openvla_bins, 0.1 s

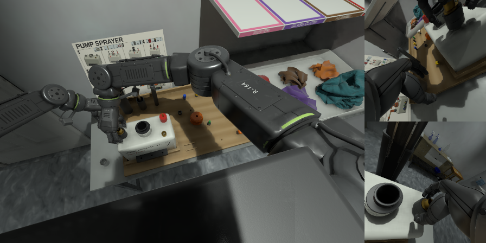R -222 40 535, 0 48 88, -13 87 -48, 46, tips 13 10 104, 20 68 105, 5 69 105, -8 34 55, -18 33 50. L -320 -20 638, 0 48 88, -90 38 -21, 49, tips 12 -8 104, 20 -69 105, 5 -70 105, -8 -34 55, -18 -33 50. Base. Head -15 61. Camera 682, 0 -48 -88

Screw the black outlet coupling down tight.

128 128 128 128 128 128 115 128 130 128 128 126 128 128 126 128 128 128 128 128 128 128 128 128 128 128 128 128 155 128 128 128 128 128 128 128 128 128 128 128 128 128 128 128 128 128 128 128 128
